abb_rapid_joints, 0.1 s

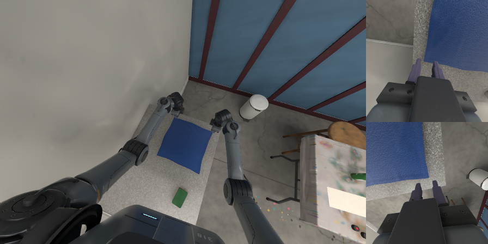R joints 22 -3 -11 66 -31 -88 -43, 531 -115 238, 0 0 -100, 100 -10 0, 30. L joints 27 -1 -7 60 -34 -86 -55, 560 160 238, 0 0 -100, -100 9 0, 30. Torso joints 786. Base. Head 17 69. Camera 214 16 1053, 35 10 -93, 29 -96 0
T_ROB_R: MoveAbsJ [22.1,-3.4,-10.5,66.3,-30.7,-88.4,-42.8], vmax, fine, tool0;
T_ROB_R: g_MoveTo 29.6;
T_ROB_L: MoveAbsJ [27.0,-0.6,-6.7,59.6,-34.3,-85.7,-54.8], vmax, fine, tool0;
T_ROB_L: g_MoveTo 30.3;
Set_torso [786.0];
Set_base [0.0,0.0,0.0];
Set_head [16.8,68.8];

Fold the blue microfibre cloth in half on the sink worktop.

T_ROB_R: MoveAbsJ [23.0,-2.2,-13.5,61.2,-28.8,-83.3,-42.2], vmax, fine, tool0;
T_ROB_L: MoveAbsJ [27.7,1.3,-8.8,54.9,-33.1,-80.6,-55.8], vmax, fine, tool0;
Set_base [0.1,0.0,0.0];
